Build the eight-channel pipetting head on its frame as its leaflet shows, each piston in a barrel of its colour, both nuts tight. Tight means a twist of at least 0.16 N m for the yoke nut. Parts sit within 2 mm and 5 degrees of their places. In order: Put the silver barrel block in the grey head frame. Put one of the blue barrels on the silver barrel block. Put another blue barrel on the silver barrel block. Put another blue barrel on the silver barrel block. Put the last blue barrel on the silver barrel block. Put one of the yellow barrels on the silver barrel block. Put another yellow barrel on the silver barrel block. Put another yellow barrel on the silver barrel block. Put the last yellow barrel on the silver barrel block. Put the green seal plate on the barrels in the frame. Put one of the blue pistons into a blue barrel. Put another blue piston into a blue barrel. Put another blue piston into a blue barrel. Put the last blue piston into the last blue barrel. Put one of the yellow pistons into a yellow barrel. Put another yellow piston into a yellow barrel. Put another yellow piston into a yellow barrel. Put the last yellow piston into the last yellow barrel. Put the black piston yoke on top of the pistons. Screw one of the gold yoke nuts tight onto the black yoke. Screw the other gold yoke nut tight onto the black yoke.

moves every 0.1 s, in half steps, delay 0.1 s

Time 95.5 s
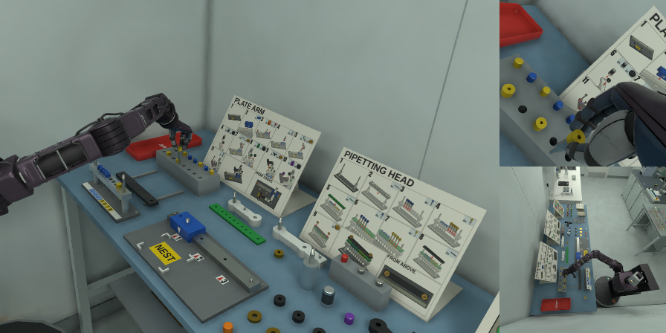C526 R443658603501600501566499575011t512527604i520551606m506551606r492534551l482534546e412615521

R423488416t501506498i499497499m499497498e503472408
R421486416r500501499l500500499e496474413
R419486416498500502500e494482416
R421486416m500497499e493490418
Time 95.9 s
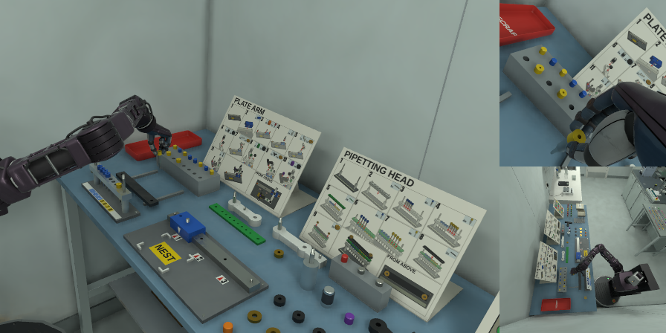C526 R428656586501600501566499575010t513528604i520550605m505551605r492535550l482534546e413609502

R421486414e491494420
R421486414e489498424
R423488416e488502428
R426492421e487506436
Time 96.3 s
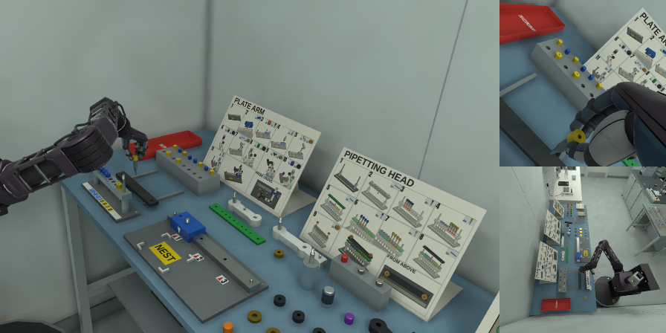C526 R413653569501600501566499575010t513528604i520550605m505551605r492535550l482534545e411608486

R446506442e493510452
R467522465
R484534486t499505499
R491540495t499504499i500498499m500498499
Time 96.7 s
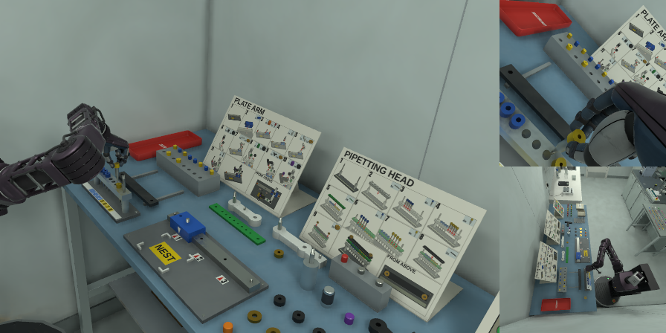C526 R403657558501600501566499575010t513528604i520550605m505551605r492535550l482534545e410611476

R496548497
R496556497r500499501l501500501
R496552499
R496538499
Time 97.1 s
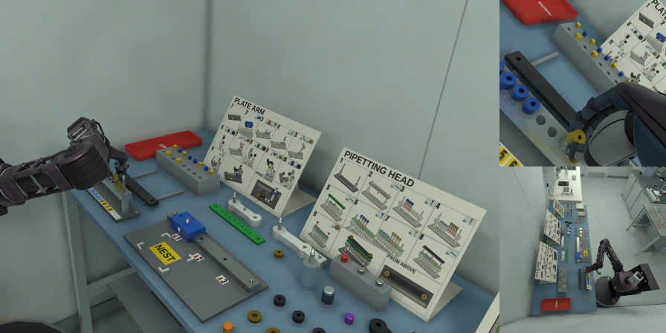C526 R403666558500600500566500575010t512528604i520550605m505551605r492535550l482534545e411614477

R498520500
hold
hold
hold
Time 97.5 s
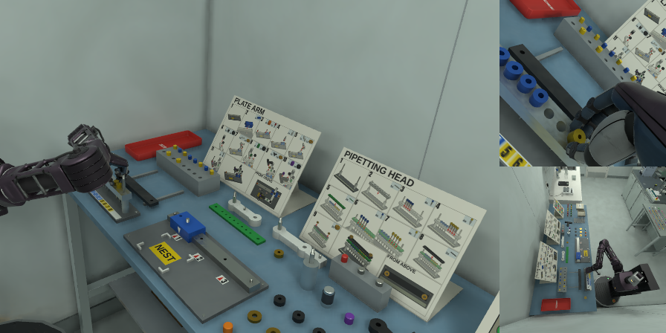C526 R403669558500600500566500575010t512528604i520550605m505551605r492534551l482534546e413616477

Rt500502500i500499500m500499500
R498496502t500499500i500499500m500499500
R501476506t500498500i500502500m500502500e492484499
R510458518t500496500i500504500m500504500
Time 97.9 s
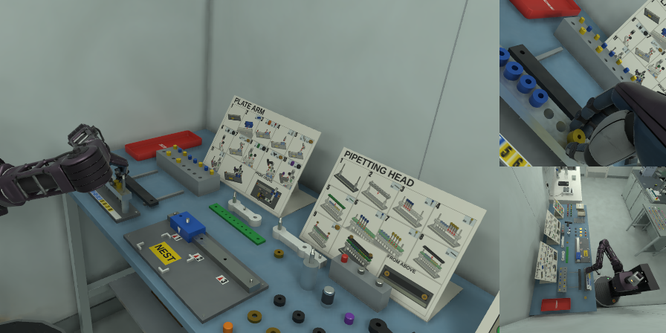C526 R403669558500600500566500575012t512527604i521551605m505551605r492534551l482534546e413616477

R530464547t500493500i500509500m500508500r500500501l500500501
R550484576t500492500r500500502
R564500594t500495500l500500502e509486576
R565504598r500500502e507490582
